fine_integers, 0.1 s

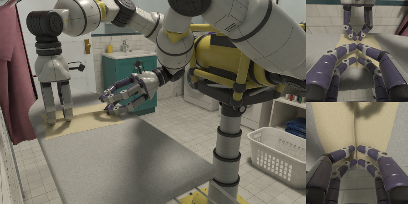R 841 -11 904, 0 0 -100, -9 100 0, 7, tips 29 -19 235, 29 13 235, -29 15 235, -29 -12 235. L 646 -27 923, 94 8 -32, 8 -100 0, 0, tips 29 11 235, 29 -12 235, -29 -15 235, -29 14 235. Camera 846 888 1253, -38 -86 -33, -91 40 -1
84082,-1095,90404,1353,-31375,26,685,2949,-1925,23507,2948,1320,23477,-2948,1498,23501,-2948,-1246,23472,64626,-2703,92302,-25142,-1090,-18004,0,2948,1109,23492,2948,-1239,23515,-2948,-1524,23545,-2948,1400,23513

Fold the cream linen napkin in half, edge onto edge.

84098,-1086,90050,1306,-31383,-14,217,2948,-1890,23499,2948,821,23477,-2948,1098,23501,-2948,-694,23471,64657,-2720,92106,-25157,-1069,-17976,10,2948,565,23444,2948,-590,23468,-2948,-822,23494,-2948,747,23470
